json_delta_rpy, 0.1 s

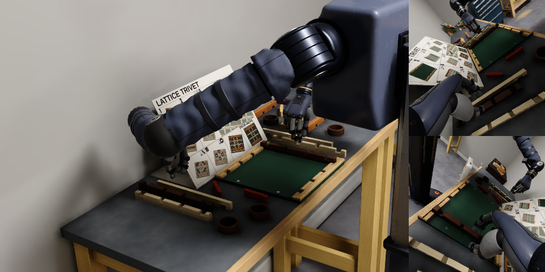R 441 -294 74, -2 0 -100, -14 99 0, 25, tips 15 26 124, 23 67 125, 7 67 125, -10 40 66, -21 39 60. L 538 176 100, -1 0 -100, -14 99 0, 21, tips 15 -29 124, 24 -65 125, 6 -64 125, -10 -40 66, -21 -39 60. Base. Camera -624 1194 866, 66 -64 -39, -72 -70 -6

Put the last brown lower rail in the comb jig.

{"right": {"position": {"x": 2.4, "y": -13.3, "z": -2.3}, "rotation": {"roll": -0.3, "pitch": -0.2, "yaw": 0.0}}, "left": {"position": {"x": 5.6, "y": -0.5, "z": -9.6}}}
